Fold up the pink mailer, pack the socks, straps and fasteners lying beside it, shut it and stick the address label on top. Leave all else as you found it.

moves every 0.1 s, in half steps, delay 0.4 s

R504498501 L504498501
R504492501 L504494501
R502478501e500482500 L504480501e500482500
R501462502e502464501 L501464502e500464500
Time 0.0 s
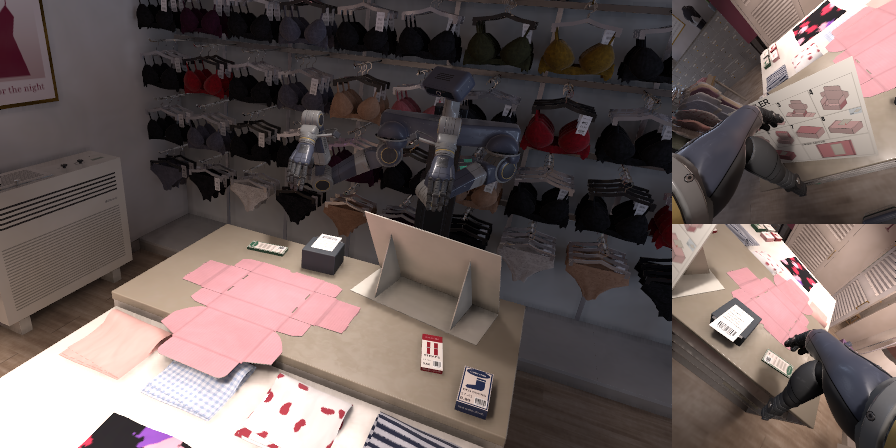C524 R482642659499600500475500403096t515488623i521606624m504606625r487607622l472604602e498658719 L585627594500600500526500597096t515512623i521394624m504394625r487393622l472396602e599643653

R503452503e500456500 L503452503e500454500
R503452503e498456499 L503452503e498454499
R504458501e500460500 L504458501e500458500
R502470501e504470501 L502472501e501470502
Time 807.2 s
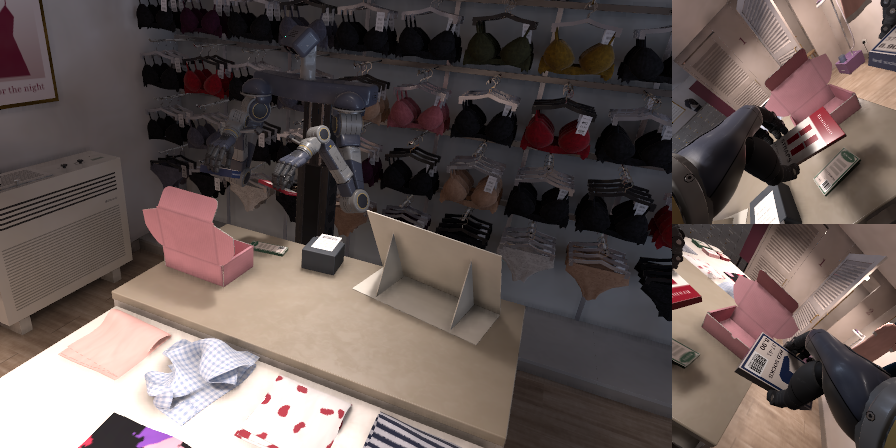C524 R402640669489594467475465410068t516510624i521596627m504589625r488590621l472590609e404670744 L462641640480594472555535576050t515487624i521422625m505422626r487425622l472410609e530667679

hold
hold
hold
hold
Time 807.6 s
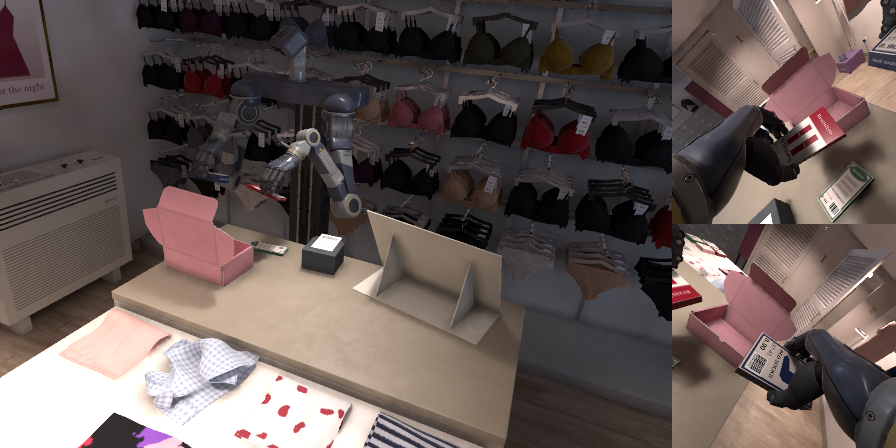C524 R396641660490594467474466410068t516510624i521596627m504589625r488590621l472590609e398670735 L455642631480594473555534576050t515487624i521422625m505422626r487425622l472410609e524667671

hold
hold
Lt502486498
hold
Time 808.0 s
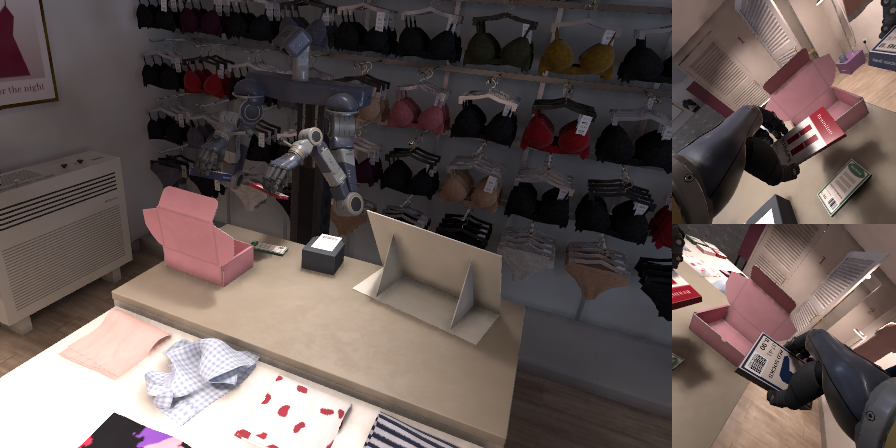C524 R397640661490594467475466410068t516510624i521596627m504589625r488590621l472590609e398670736 L456642632480594472555534576050t515487624i521422625m505422626r487425622l472410609e524667671

R502500492 L502502492
R507502471504502499500 L506510473505498497500
R514502448507504498500 L515516452507496496500
R522504427507504496500 L520520433510494495500
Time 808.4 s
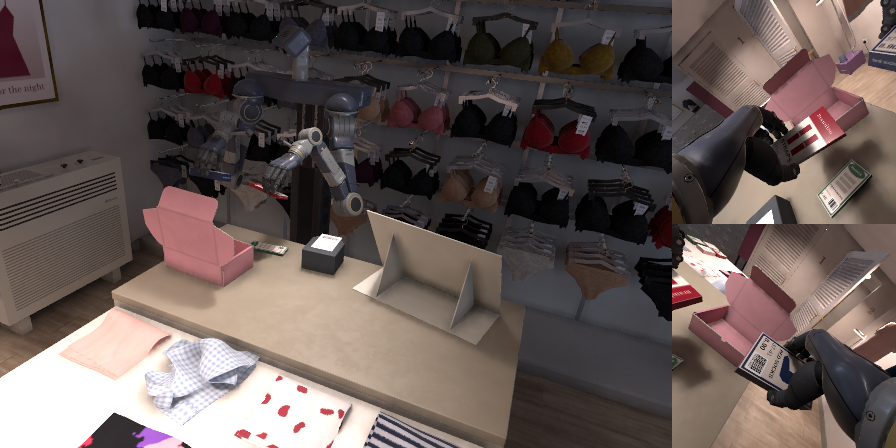C524 R397640662490594467475465410068t516510624i521596627m504589625r488590621l472590609e398670736 L456642633480594472555534576050t516487624i521422625m505422626r487425622l472410609e524667671

R528506414509506497500 L527524418511494493500
R530506407511506497500 L532524407511494493500
R533506404512506495500 L535526404512492493500
R533506404510508495500 L537526405513492491500t499487498m500505499e522472456
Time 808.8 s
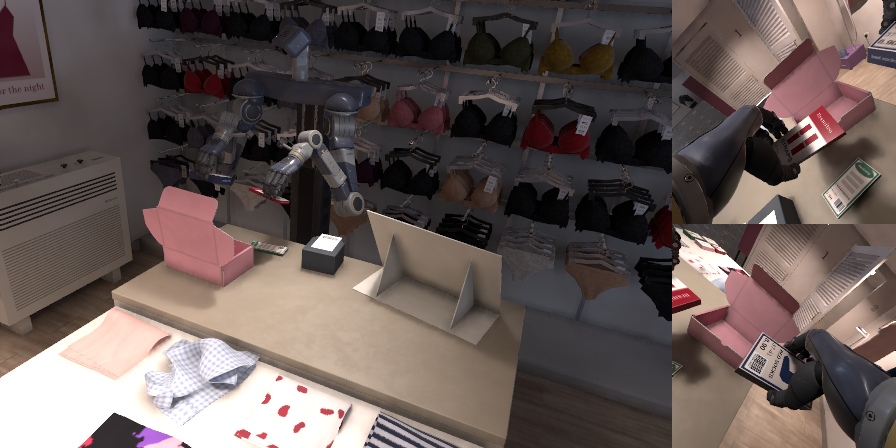C524 R399641653490595471473469409068t516510624i521596627m504589625r488590621l472590609e392667729 L458644625482595476554530579050t516487624i521422625m505422626r487425622l472410609e525666670

R533506404510508495500 L535528404513492491500e520468454
R532508401510506495500 L533526404513492491500
R528518400512506495500 L530526407512492493500
R520538408512508495500 L524524413511492493500
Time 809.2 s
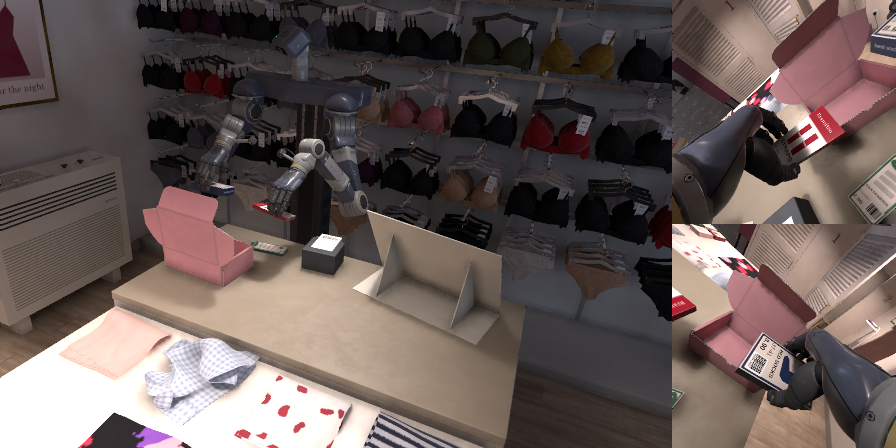C524 R406643633492598480467479408068t516510624i521596627m504589625r488590621l472590609e385658709 L466651605489598485551519584050t516487624i521422625m505422626r487425622l472410609e529662664

R507556423512508495500e518476468 L521522425509494492500
R493568446510506495500e510490486 L517514443506496495500
R485570466507506496500e507502498 L511506464503496497500
R485560481506504495500 L504500487
